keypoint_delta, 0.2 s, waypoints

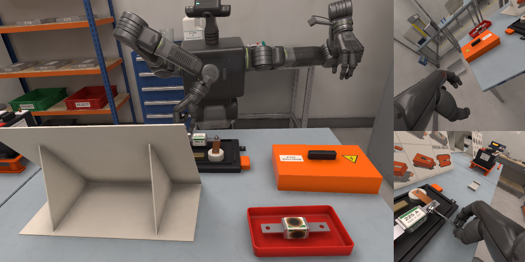R -69 428 831, 5 95 -32, -99 0 -15, 8, tips 15 35 124, 23 59 125, 6 58 125, -10 40 66, -22 40 59. L 490 275 902, 0 100 0, 1 0 100, 58, tips 15 -10 124, 24 -83 125, 7 -83 125, -10 -41 66, -21 -39 59. Base. Camera 467, -4 46 89, 100 8 0

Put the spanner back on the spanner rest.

R500500500494500499506500501t500503500i500496500m500496500r500500500l500500499 L500500500500500505500500496t500500500i500500500m500500500r500500500l500500500
